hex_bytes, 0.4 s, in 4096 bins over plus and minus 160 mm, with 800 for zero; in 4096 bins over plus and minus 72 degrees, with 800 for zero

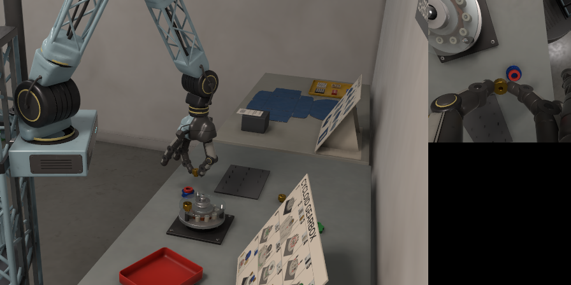R -21 677 1461, 0 100 -1, -81 0 59, 17, tips 0 -20 175, 30 105 172, 0 21 179, -30 104 172. Camera 792, 2 37 93, 100 -5 0

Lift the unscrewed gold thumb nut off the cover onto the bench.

6429AD8D67FD7F8B16FBE8008008008007B18278008028138007C8818
